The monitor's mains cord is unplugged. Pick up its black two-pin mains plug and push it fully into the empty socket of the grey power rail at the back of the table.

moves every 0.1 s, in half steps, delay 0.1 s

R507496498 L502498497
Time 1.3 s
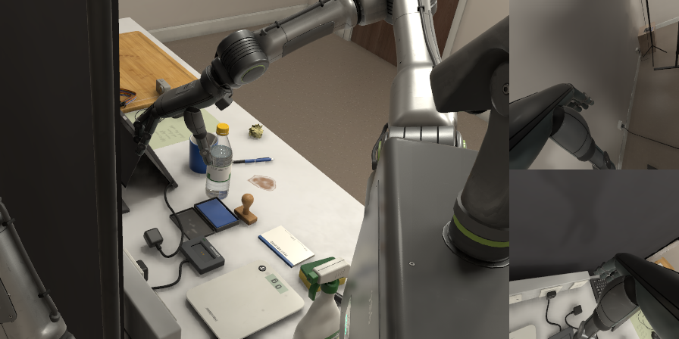C535 R478673505500600500401500516114t518487647i525624648m505625649r485625645l467623622e580588529 L402655392500600500599500484114t518513647i525376648m505376649r485375645l467377622e470666353

R506492499e502502501 L502494497
R506478499e502490501 L502482497e499480502
R506460499e502468501 L502464497e499464502
R507442498e489418492 L502444497e497446500
R510428497e481390486 L502430497e493434500
R508428496e484398488 L502430497e494432501
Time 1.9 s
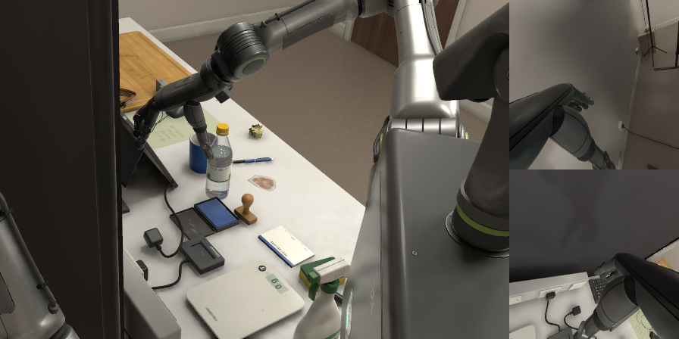C535 R478667505500600500401500515114t518487647i525624648m505625649r485625645l467623622e579577528 L402649392500600500599500484114t518513647i525376648m505376649r485375645l467377622e470658353

R507430498e492420494 L502434497e497436500
R507436500e498436499 L502438497e499438502
R509434502e498438499 L503436500e499438502
R507438500e503448502 L503440500e500440500
R508448499e521504515 L502452497e504450501
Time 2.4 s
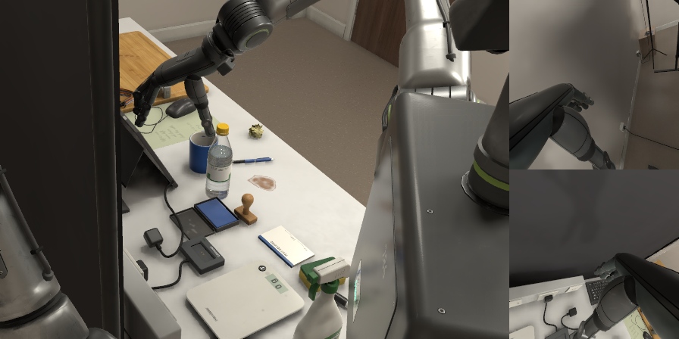C535 R478655505501600500401501516114t518487647i525624648m505625649r485625645l467623622e578565527 L402637392500600500599500484114t518513647i525376648m505376649r485375645l467377622e469648353

Re521522515
hold
hold
hold
hold
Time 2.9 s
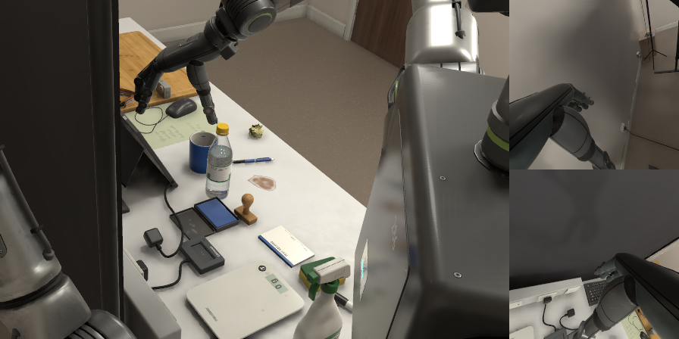C535 R478649505500600500401500516114t518487647i525624648m505625649r485625645l467623622e580564529 L402632392500600500599500484114t518513647i525376648m505376649r485375645l467377622e470642353

hold
hold
R505506504502506501500t500503501i500497501m500497500r500497500l500498501 L504496498
R502518507500510500500t500506501i500494501m500493500r500493500l500495503
R501530508500514500500t500509501i500491501m500490500r500491500l500493504
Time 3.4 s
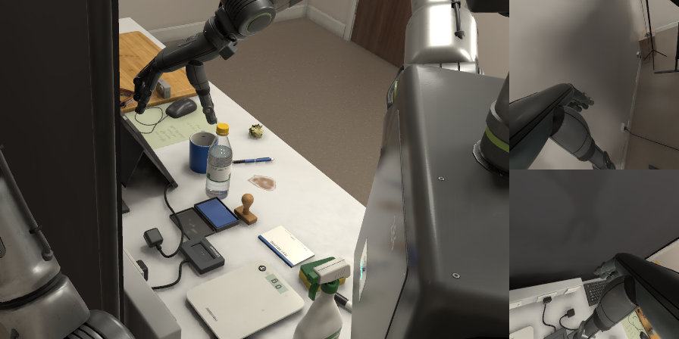C535 R478649506500600500401500516114t518488647i525624649m505624649r485624645l467622623e580566529 L402632391500600500599500484114t518513647i525376648m505376649r485375645l467377622e470642353

R500536510500516500500t500510500i500490500m500489500r500490500l500494503
R498536509500516500500t500510500i500490500m500490500r500490500l501493503
R494546511502522501500t500510500i500490500m500490500r500489500l500493503
R494560515502528501500t500511500i500490500m500489500r500489500l500492502
R493576520502536501500t500506500i500497500m500499500r500495500l500496501
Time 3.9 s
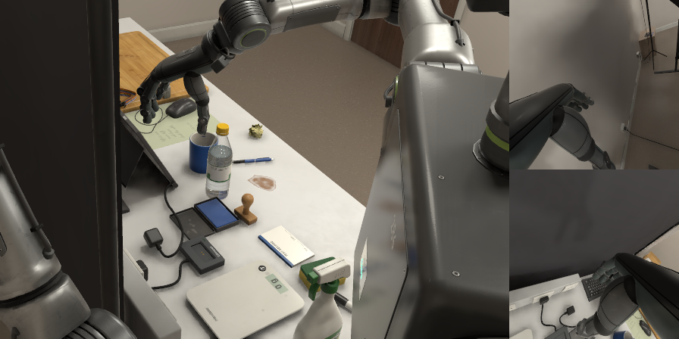C535 R477657508500600499404500527087t518503648i525607650m505608649r485609645l468610629e583593532 L402632392500600500599500484114t518513647i525376648m505376649r485375645l467377622e470642353

R489584524500540500500t500511500i500497500m500497500r500496500l500496500
R487590525500546500500t500499500i500500499m500498500l500498500
R484594525501552498500t500501500i500497500m500495500r500497500l500497500
R482600524503560500500t500499500i500501500m500499500
R481604526503566500500t501516499i500494500m500497500
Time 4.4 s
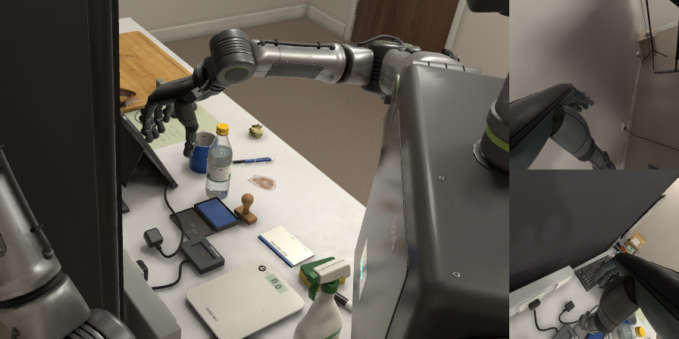C535 R475674514500600499415500553072t518511648i525602649m505601649r485601645l467603630e580630525 L402632392500600500599500484114t518513647i525376648m505376649r485375645l467377622e470642353

R482606524503572500500t500501500i500498500m500498500r500499500
R483602523501574498500t500506500i500496500m500496500
R486596519503576500500t499493500i500501500m500499500
R487590520503576500500
R489584519503576500500i500501500m500501500
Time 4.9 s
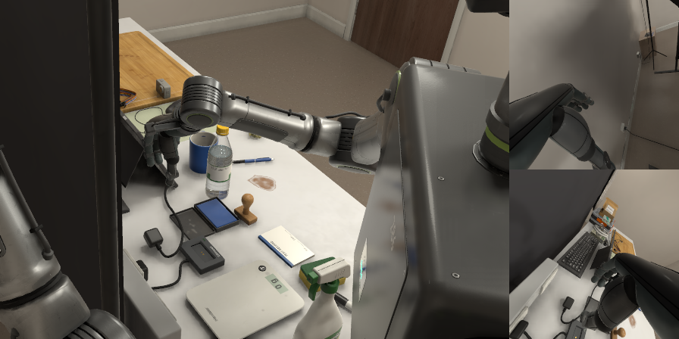C535 R471695519500600499451501587062t518517648i525598649m505598649r485599645l467602630e568663505 L402632392500600500599500484114t518513647i525376648m505376649r485375645l467377622e470642353

R491580518503576500500t500498500
R491576516503576500500
R492572514503576500500
R493570512503576500500
R495566514503576500500
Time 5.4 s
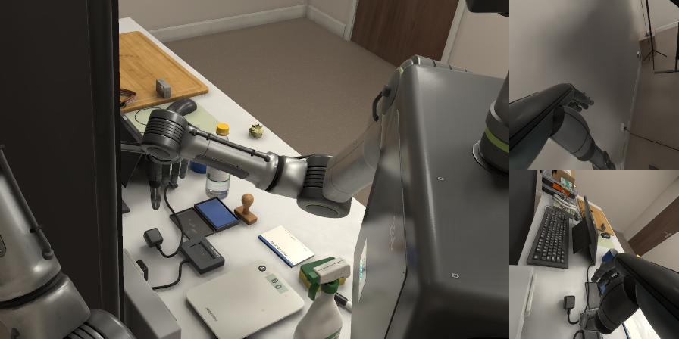C535 R468712523499600499502501600068t518513648i525599649m505598649r485599645l467602630e553676490 L402632392500600500599500484114t518513647i525376648m505376649r485375645l467377622e470642353

R498564513503576500500
R498562513503574500500
R497562510503574500500
R497558508503574500500
R496552505501570498500
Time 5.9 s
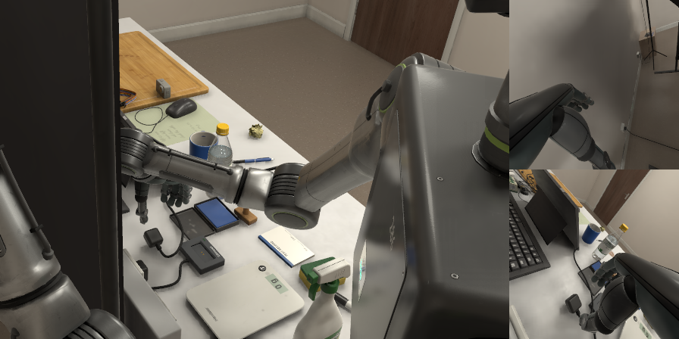C535 R467726526499600499553501585068t518513648i525599649m505598649r485599645l467602630e537677483 L402632392500600500599500484114t518513647i525376648m505376649r485375645l467377622e470642353

R499542504501562498500
R500530500501544498500
hold
R502502497500510500500
hold
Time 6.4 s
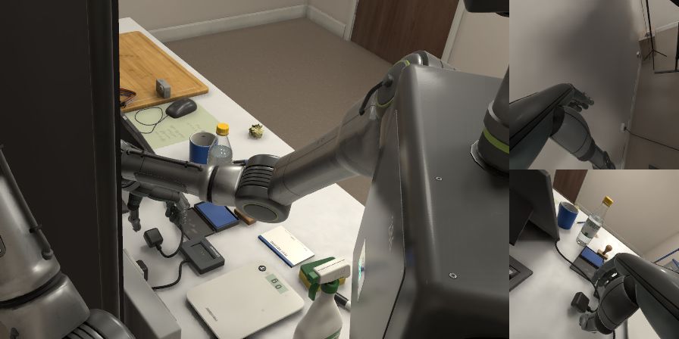C535 R466736527500600500581500558068t518513648i525599649m505598649r485599645l467602630e525672481 L402632392500600500599500484114t518513647i525376648m505376649r485375645l467377622e470642353

hold
hold
R501498498
Rt500501500m500499500r500499500l500499500
R501508498497500498500t500504500i500496500m500496500r500496500l500495500
R501522498492498494500t500505500i500495500m500495500r500495500
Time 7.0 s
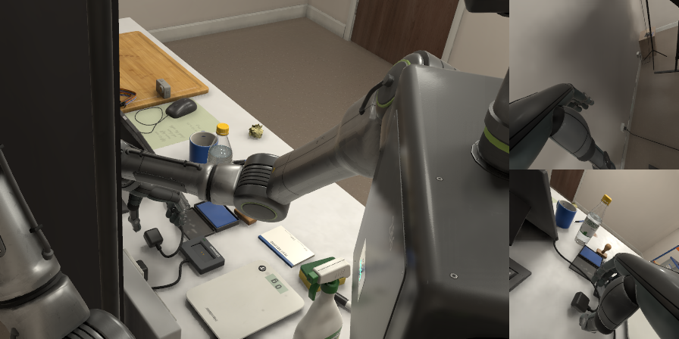C535 R466736527500600500582500557066t518514648i525598649m505597649r485598645l467600630e524672481 L402632392500600500599500484114t518513647i525376648m505376649r485375645l467377622e470642353

R501540498489498492500
R503552500489498492500t500506500i500497500r500495500l500496500
R503550500492498494500t500499500i500499500r500499500l500499500
R501542498t500501500i500497500m500497500r500497500l500497500
R502526497t500506499i500496499l500499500
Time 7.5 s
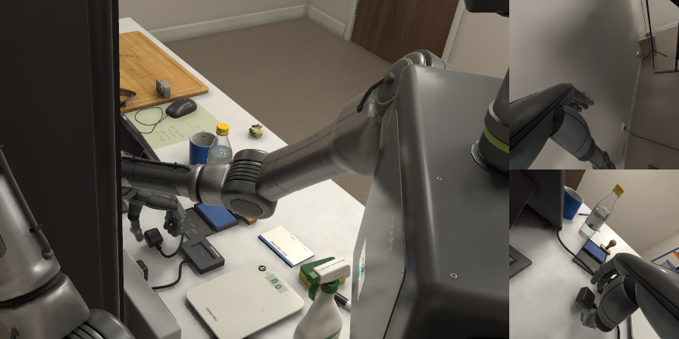C535 R466745527505600493581500558057t518519648i525593649m505594649r485593645l467595630e518669480 L402632392500600500599500484114t518513647i525376648m505376649r485375645l467377622e470642353

Rt501500500i500499500m500499500r500499500
R504502498t500502500i500499500m500499500
Rr500499500l500499500
Rt500504500i500496500m500495500r500495500l500495500
Rt500505500i500495500m500495500l500494500
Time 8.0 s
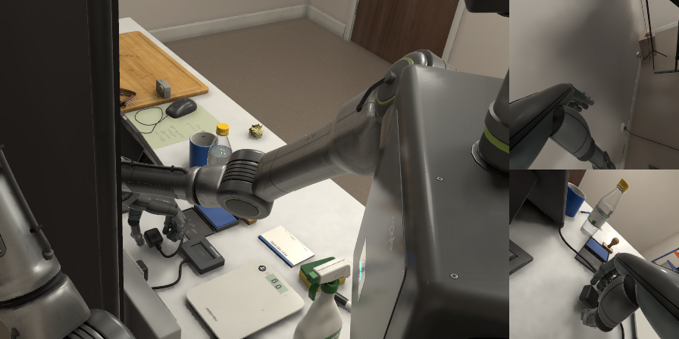C535 R466748527505600493581500558051t518521648i525591649m505591649r485591645l467593630e516669479 L402632392500600500599500484114t518513647i525376648m505376649r485375645l467377622e470642353

Ri500495500m500495500r500495500l500494500
Rt500504500i500495500m500495500r500495500l500495500
Rt500504500i500495500m500495500r500495500l500495500
Rt500504500i500495500m500495500r500495500l500495500
Rt500504500i500495500m500495500r500495500l500495500
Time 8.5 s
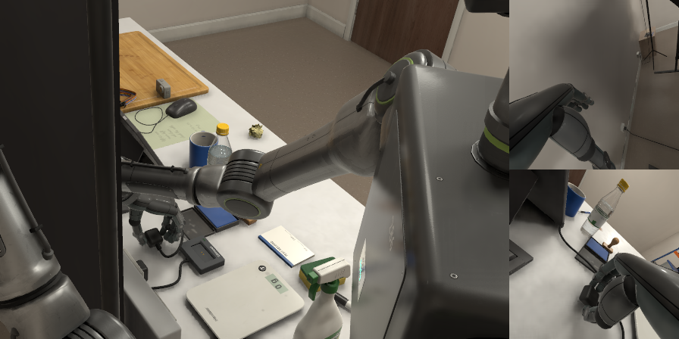C535 R466748527505600493581500558035t518528648i525582649m505581649r485582645l467583630e516669479 L402632392500600500599500484114t518513647i525376648m505376649r485375645l467377622e470642353

Rt500504500i500495500m500495500r500495500l500495500
Rt500502500i500498500m500499500r500495500l500496500
Rt501517496i500492498m500496498l500497500
Rt502531490i500486495m500493497
Rt503537486i499482494m500490496
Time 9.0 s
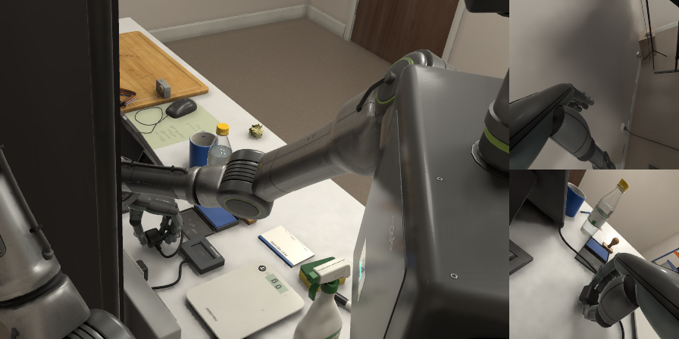C535 R466748527505600493581500558031t518530648i525579649m505580649r485576645l467578630e516669479 L402632392500600500599500484114t518513647i525376648m505376649r485375645l467377622e470642353

R501486498499496504500t503535487i499481494
R501472498500492510500t503534487i499478493m501487495r500498500l500498500
R501458498503484517500t503534488
R502454497505476524500
R502456497506470529500
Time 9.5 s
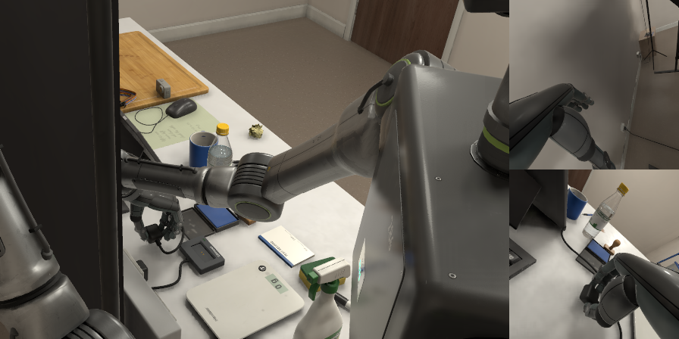C535 R466744527500600494578504563030t518533647i525580649m505580649r485574645l467576630e522671480 L402632392500600500599500484114t518513647i525376648m505376649r485375645l467377622e470642353

R501464496506466532500
R498474496503472527500
R500484497503484517500
hold
hold
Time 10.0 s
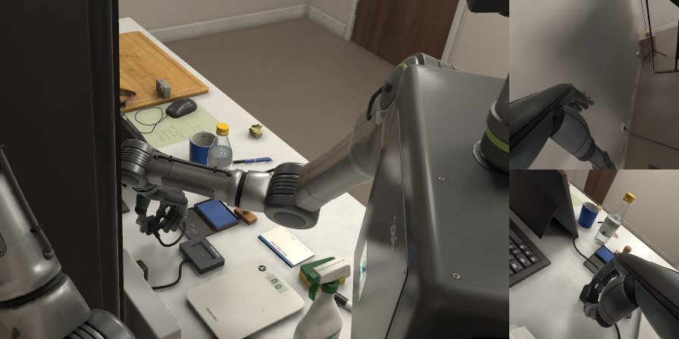C535 R465738527484599495564514576030t518533647i525580649m505580649r485573645l467575630e539677483 L402632392500600500599500484114t518513647i525376648m505376649r485375645l467377622e470642353

hold
hold
hold
hold
R504494495
R505494496
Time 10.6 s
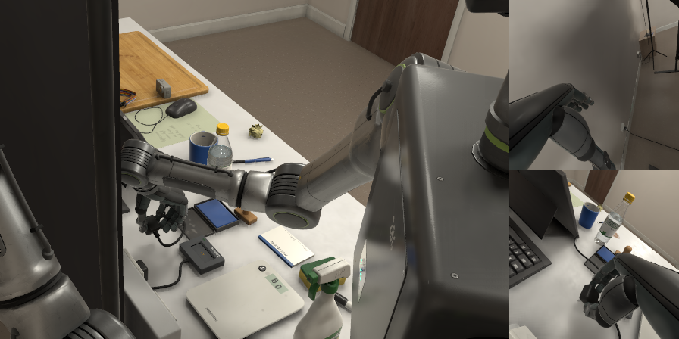C535 R465738527483598495564514576030t518533647i525580649m505580649r485573645l467575630e539677483 L402632392500600500599500484114t518513647i525376648m505376649r485375645l467377622e470642353

hold
hold
hold
R502492497501492506500
R501488498503486512500
R501486498505476521500
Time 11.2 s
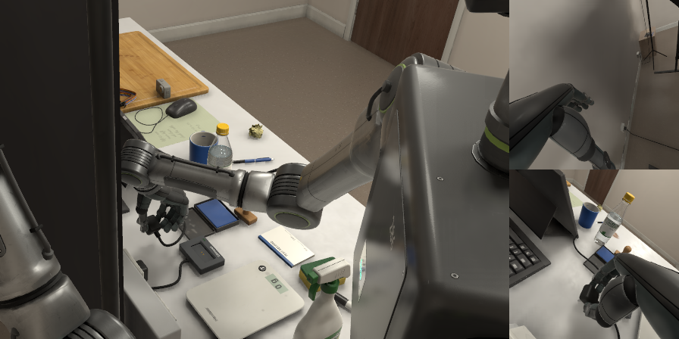C535 R465738526483598495563515576030t518533647i525580649m505580649r485573645l467575630e540677483 L402632392500600500599500484114t518513647i525376648m505376649r485375645l467377622e470642353

R500488500505470526500
R500492500505464531500
R500494500505464531500
R498496499503462532500
R497496498503462532500
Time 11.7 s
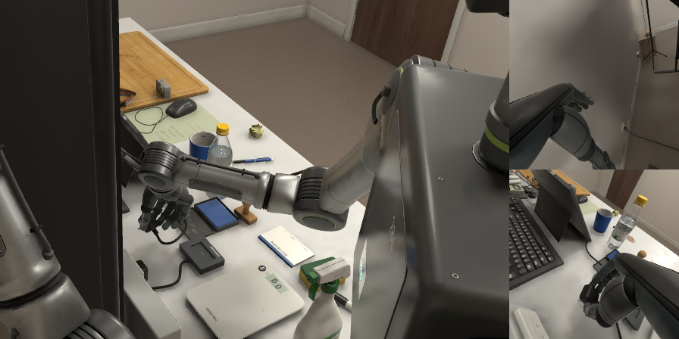C535 R464736527468594493543521588029t518533648i525580649m505580649r485573645l467575630e554679486 L402632392500600500599500484114t518513647i525376648m505376649r485375645l467377622e470642353

R497498498503462532500
R496500499505462534500
R494500498503462532500
R493502500503462532500
R493500500503462532500
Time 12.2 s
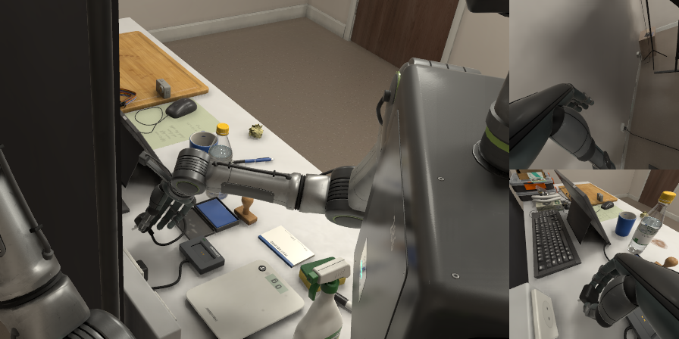C535 R462737526450585483510526596029t519533648i525580649m505580649r485573645l467575630e572678489 L402632392500600500599500484114t518513647i525376648m505376649r485375645l467377622e470642353

R494502501502462534500
R494502501502462534500
R493504502502464534500
R492504501501466533500
R492504501501468533500
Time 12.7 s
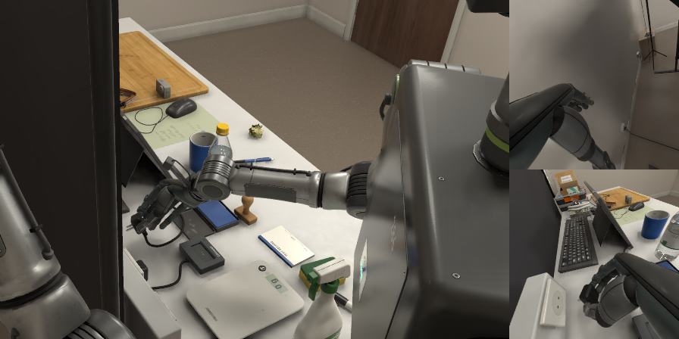C535 R459737525438572468479523595029t519533648i525580649m505580649r485573645l467575630e579675491 L402632392500600500599500484114t518513647i525376648m505376649r485375645l467377622e470642353

R492504501500472530500
R493502502501478526500
R494502501502482521500
R494500501501484518500
R496500499503486517500
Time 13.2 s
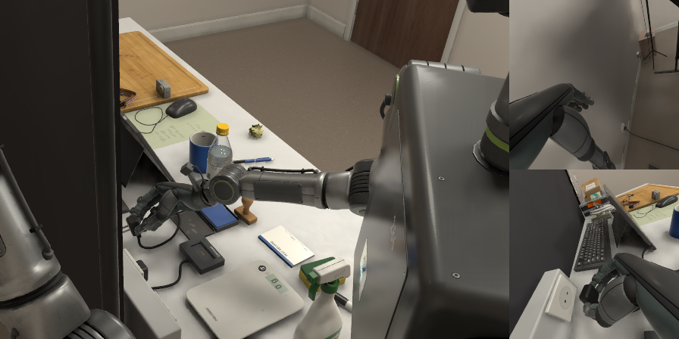C535 R457738525433560456458518589029t519533648i525580649m505580649r485573645l467575630e579675492 L402632392500600500599500484114t518513647i525376648m505376649r485375645l467377622e470642353

R496500499501488516500
R496502499501490516500
R494502498501490516500
R492502497501490516500
R492502494501490518500
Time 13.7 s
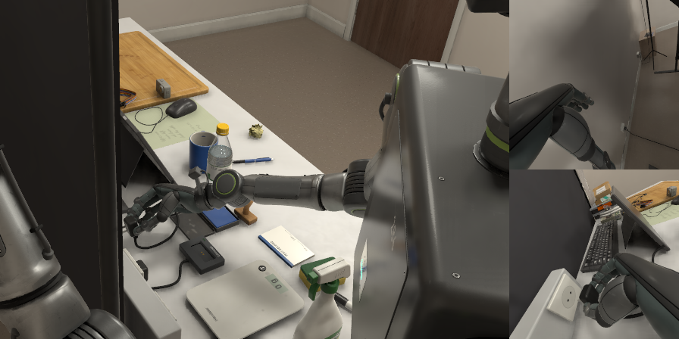C535 R456739525431553451450513585029t519533648i525580649m505580649r485573645l467575630e576675492 L402632392500600500599500484114t518513647i525376648m505376649r485375645l467377622e470642353

R490502493502492521500
R490502493502494524500
R488502493502496524500
R486500492504498525500
R487502488504502525500
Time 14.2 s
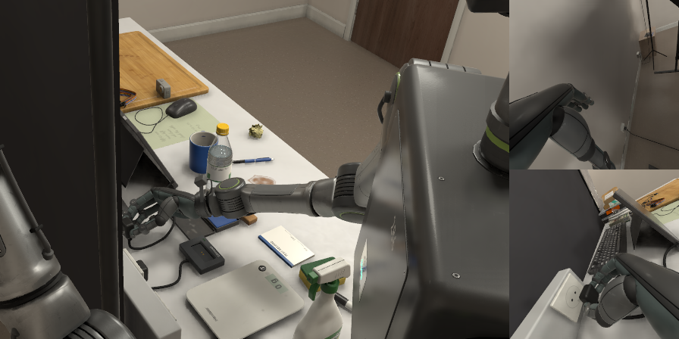C535 R453740524427544447444505582029t519533648i525580649m505580649r485573645l467575630e570677490 L402632392500600500599500484114t518513647i525376648m505376649r485375645l467377622e470642353

R488502489505504521500
hold
hold
hold
hold
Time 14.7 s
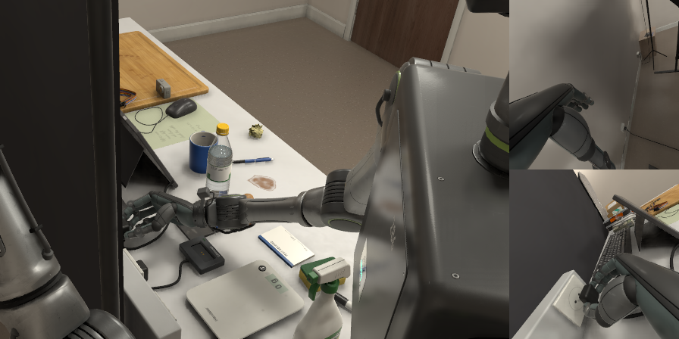C535 R451740523422536449445497583029t519533648i525580649m505580649r485573645l467575630e566679486 L402632392500600500599500484114t518513647i525376648m505376649r485375645l467377622e470642353

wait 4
R500496497
hold
hold
hold
R499496494504498498500
R496496495507496498500
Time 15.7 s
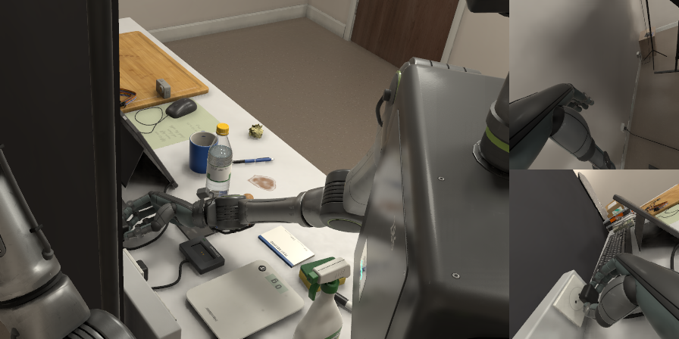C535 R451740523422536449444497583029t519533648i525580649m505580649r485573645l467575630e565680486 L402632392500600500599500484114t518513647i525376648m505376649r485375645l467377622e470642353

R493496490507496498500t501533488i499477493
R490496490
R488496486
R488498486
R491498488
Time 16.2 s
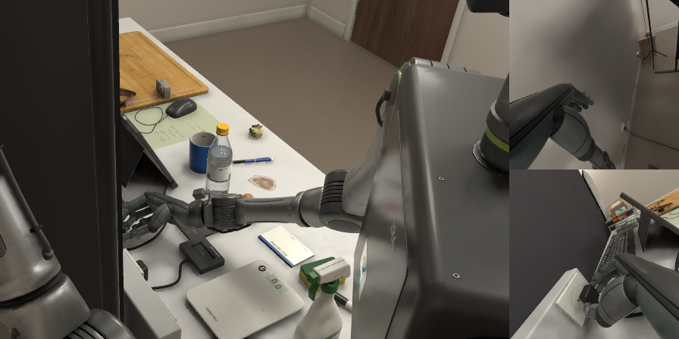C535 R449740521423538449443495582029t519533648i525580649m505580649r485573645l467575630e565680486 L402632392500600500599500484114t518513647i525376648m505376649r485375645l467377622e470642353

hold
hold
hold
hold
R490496490
R482496484
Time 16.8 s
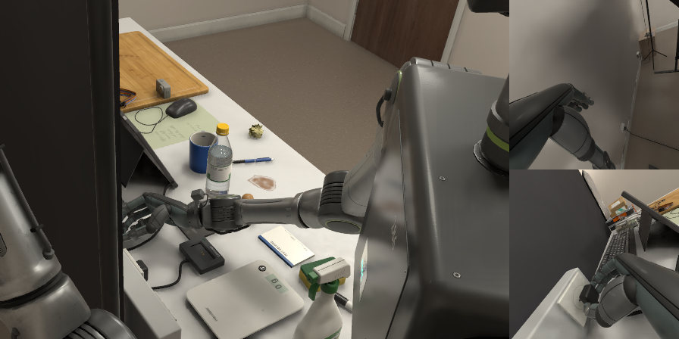C535 R448741520423539449443495582029t519533648i525580649m505580649r485573645l467575630e564680486 L402632392500600500599500484114t518513647i525376648m505376649r485375645l467377622e470642353

R473496480
R469498477
R469498477
R466496475
R465496474t504535487i500479494m500488497
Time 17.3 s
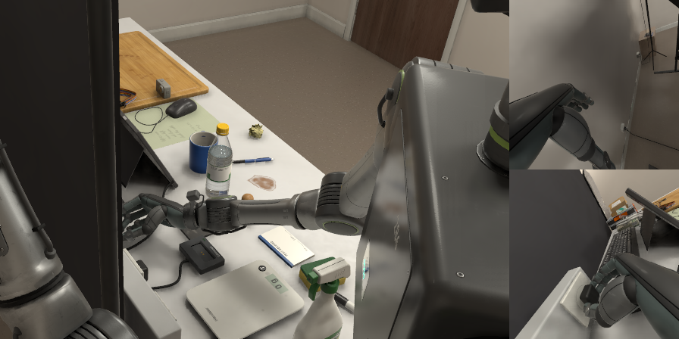C535 R446741519423539449443495582029t518533647i524580649m505580649r485573645l467575630e563680485 L403631392500600500599500484114t518513647i525376648m505376649r485375645l467377622e470642353

R468496476
R482496484
R492498491
R498498499
R506498505
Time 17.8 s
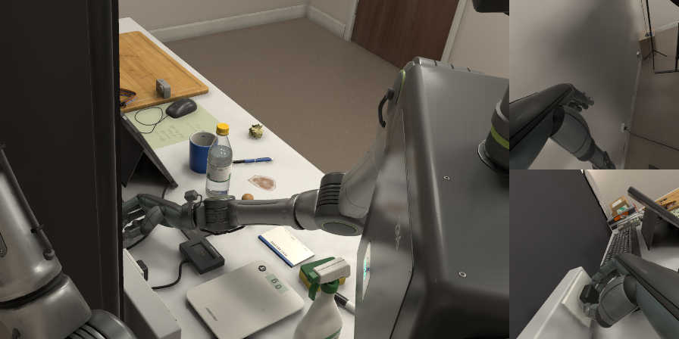C535 R445740519423539449443495582029t518533647i525580649m505580649r485573645l467575630e562680485 L402632391500600500599500485114t518513647i525376648m505376649r485375645l467377622e470642352

R508498506 L503498500
hold
hold
hold
hold
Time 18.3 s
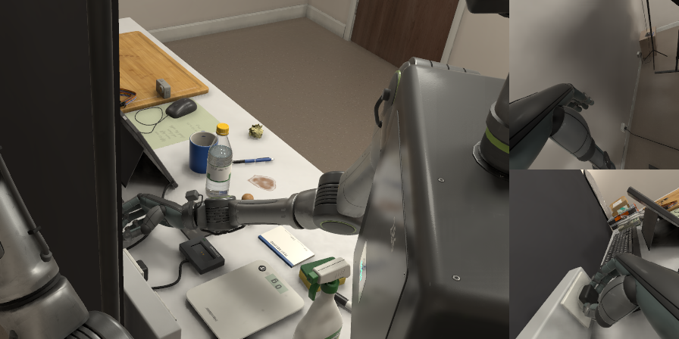C535 R445740519423538449443495582029t519532648i526579650m505579649r485573645l467575630e562680485 L402632391500600500599500485114t518513647i525376648m505376649r485375645l467377622e470642352

hold
R506498502
R504498501t501528491i499484495m500492497
R503498500t500510498i500495499m500497499
R501498498t500499500i500501500m500501500 L502498497
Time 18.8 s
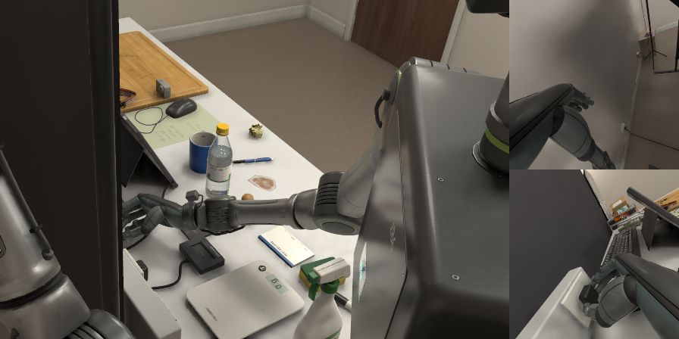C535 R445740519423538449443495582030t519532648i525580650m505579650r485573645l467575630e562680485 L402632392500600500599500484114t518513647i525376648m505376649r485375645l467377622e470642353

Rr500501500l500501500
Ri500501500m500501500r500502500l500502500 L501498496
Rt500500499i500501500m500501500
R502496497t499498500i500503500m500503500r500504500l500504500
Rt499495500i500505500m500506500r500509500l500509500 L502498497
Rt498493500i500506499m500507499r500512500l500513500
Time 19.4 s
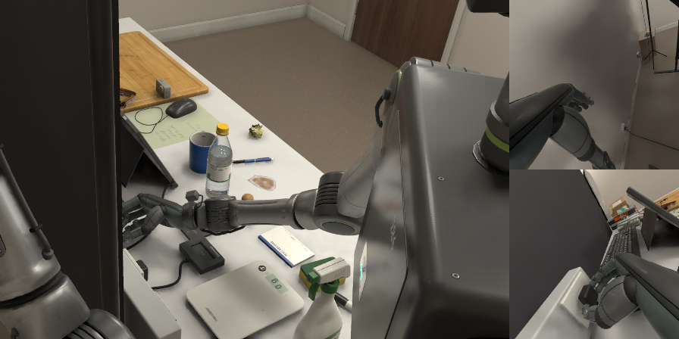C535 R445741519423538449443495582036t520528648i526582650m505582650r485576645l467578630e562680485 L402632392500600500599500484114t518513647i525376648m505376649r485375645l467377622e470642353

Rt499496500i499504499m500504499r500510500
hold
hold
R504494501t500499500i500501500m500502500r500502500l500502500 L502498497
R522484511t500496500i500505500m500505500r500505500l500505500
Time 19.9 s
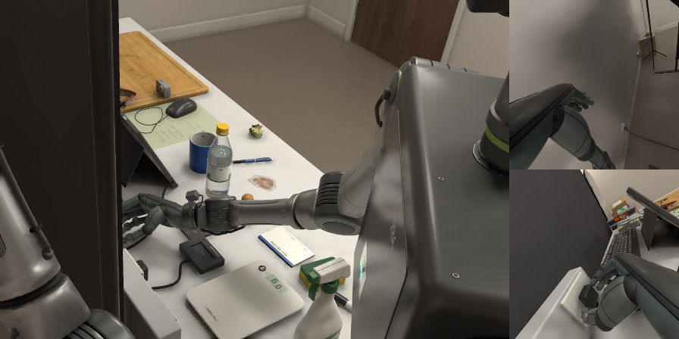C535 R446741519423538449443495582047t518523648i525588649m505588649r485589645l467591630e562680485 L402632392500600500599500484114t518513647i525376648m505376649r485375645l467377622e470642353

R543470522t500492500i500508500m500508500r500508500l501507500
R569450538t500490500i500510500m500510500r500510500l501509500
R582432548
R580422547l500504500
R567424537
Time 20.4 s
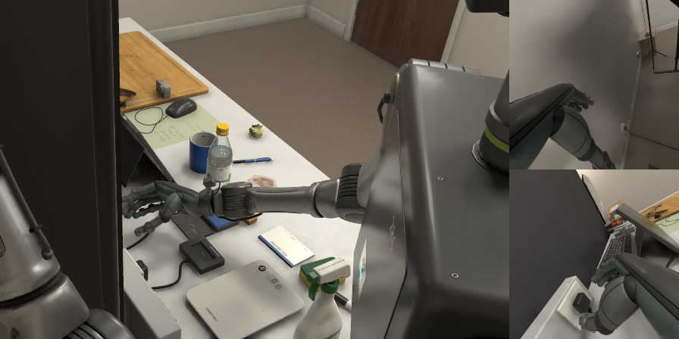C535 R458731527423539449443495582069t518513648i525599649m505599649r485600645l468602630e577675492 L402632392500600500599500484114t518513647i525376648m505376649r485375645l467377622e470642353

R543446522
R522470511
hold
R501494498
hold
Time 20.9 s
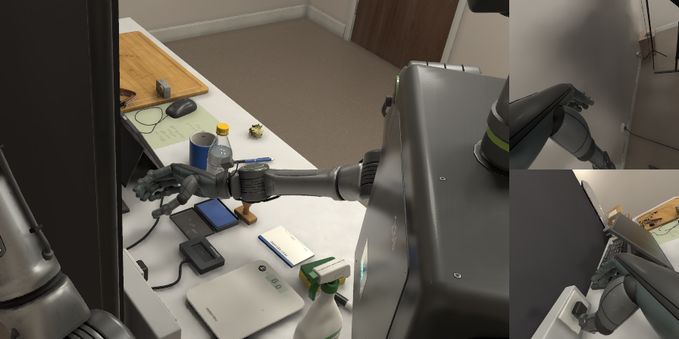C535 R463725530423539449443495582069t518512648i525599649m505600649r485600645l467602630e584671496 L402632392500600500599500484114t518513647i525376648m505376649r485375645l467377622e470642353

hold
hold
hold
hold
hold
